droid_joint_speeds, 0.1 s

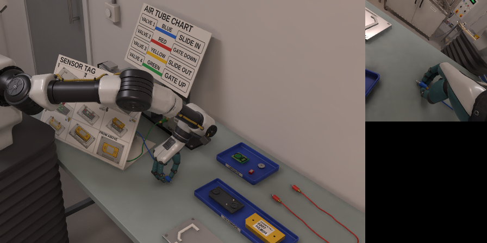R joints -46 114 74 -50 85 5, 286 -507 873, -1 -2 -100, -91 41 0, 15, tips 16 34 123, 23 64 124, 6 63 124, -10 40 63, -21 39 57. Torso joints 305. Base. Camera -682 -1185 1858, 70 46 -54, 56 -83 4

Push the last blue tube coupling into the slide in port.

[0.00, 0.00, 0.00, 0.00, 0.00, 0.00, 1.00, 0.002, 0.011, -0.002, -0.001, -0.012, -0.002, 0.000, 0.000, 0.000, 0.000, 0.000, 0.000, 0.000, 0.000, 0.000, 0.000, 0.000, 0.000, 0.00]
